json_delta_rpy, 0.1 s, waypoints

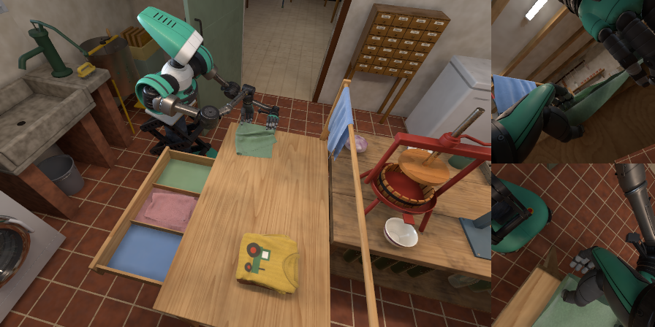R 440 94 791, 12 -65 -75, -13 74 -66, 50, tips 15 14 124, 21 79 125, 4 80 126, -12 80 122, -28 82 109. L 606 104 787, 16 -89 -42, -7 42 -91, 44, tips 15 -17 124, 21 -76 125, 4 -76 125, -13 -77 122, -27 -78 109. Base. Camera 853 -960 1732, -22 61 -76, 92 39 5

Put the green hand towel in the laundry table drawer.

{"right": {"position": {"x": 0.1, "y": 0.1, "z": -2.5}, "rotation": {"roll": 0.3, "pitch": 0.2, "yaw": 0.0}, "grip": 0.37, "thumb": {"thumb_x": 1.0, "thumb_y": 10.0, "thumb_z": -1.8}, "index": {"index_x": 0.1, "index_y": -0.1, "index_z": 0.1}, "middle": {"middle_x": 0.0, "middle_y": 0.1, "middle_z": 0.0}, "ring": {"ring_x": -0.5, "ring_y": -0.3, "ring_z": -0.1}, "little": {"little_x": 0.3, "little_y": 0.0, "little_z": 0.2}}, "left": {"position": {"x": 0.7, "y": 0.1, "z": 6.3}, "rotation": {"roll": 8.8, "pitch": 1.6, "yaw": 0.1}, "grip": 0.39, "thumb": {"thumb_x": 0.0, "thumb_y": -4.0, "thumb_z": 0.0}, "index": {"index_x": 0.0, "index_y": 5.0, "index_z": 0.0}, "middle": {"middle_x": 0.0, "middle_y": 5.0, "middle_z": 0.0}, "ring": {"ring_x": 0.0, "ring_y": 5.0, "ring_z": -0.1}, "little": {"little_x": 0.0, "little_y": 6.0, "little_z": 0.0}}, "base": {"forward": 0.1, "left": 0.1, "turn_left": 0.0}}
